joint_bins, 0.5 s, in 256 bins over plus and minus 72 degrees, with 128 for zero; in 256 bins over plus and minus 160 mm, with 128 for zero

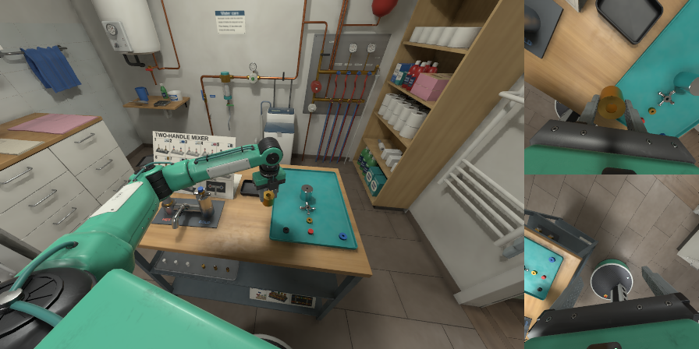R joints 100 83 -81 123 -79 105 -103, 421 -422 1141, 0 0 -100, -57 -82 0, 110. L joints 67 37 -68 102 73 -101 102, 579 167 969, 0 0 -100, 66 -75 0, 46. Torso joints 678. Base. Camera 135 28 1478, 71 26 -65, 35 -94 0

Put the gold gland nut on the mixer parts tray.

128 128 128 128 128 128 128 255 126 111 117 112 120 139 98 91 128 128 128 128
